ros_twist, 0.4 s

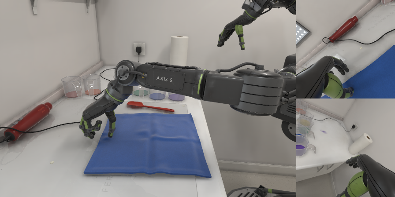R 355 62 1135, 0 0 -100, 100 0 0, 96, tips 15 -12 123, 21 106 124, 4 106 125, -13 107 122, -28 104 102. L 346 735 933, -2 -1 -100, -65 -76 2, 41, tips 15 -19 125, 24 -75 126, 7 -74 125, -10 -40 66, -22 -39 60. Camera -162 945 1281, 72 -56 -40, -61 -79 0

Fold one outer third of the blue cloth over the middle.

right_twist: {linear: {x: 0.000, y: 0.000, z: 0.000}, angular: {x: 0.00, y: 0.00, z: 0.00}}
right_gripper: {position: 0.096}
right_thumb: {thumb_x: 0.000, thumb_y: 0.000, thumb_z: 0.000}
right_index: {index_x: 0.000, index_y: 0.000, index_z: 0.000}
right_middle: {middle_x: 0.000, middle_y: 0.000, middle_z: 0.000}
right_ring: {ring_x: 0.000, ring_y: 0.000, ring_z: 0.000}
right_little: {little_x: 0.000, little_y: 0.000, little_z: 0.000}
left_twist: {linear: {x: 0.002, y: 0.003, z: -0.015}, angular: {x: 0.00, y: -0.06, z: 0.00}}
left_gripper: {position: 0.041}
left_thumb: {thumb_x: 0.000, thumb_y: 0.000, thumb_z: 0.000}
left_index: {index_x: 0.000, index_y: 0.000, index_z: 0.000}
left_middle: {middle_x: 0.000, middle_y: 0.000, middle_z: 0.000}
left_ring: {ring_x: 0.000, ring_y: 0.000, ring_z: 0.000}
left_little: {little_x: 0.000, little_y: 0.000, little_z: 0.000}
